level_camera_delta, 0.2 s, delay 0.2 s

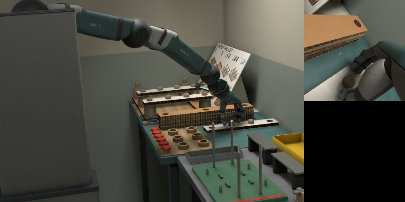R 284 540 1678, 0 100 0, 85 0 53, 47, tips 16 16 124, 22 78 125, 4 78 125. Base. Camera 563, -1 25 97, 100 6 0

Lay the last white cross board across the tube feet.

R500504499500500500486t500512501i499489500m500488500 B500500500
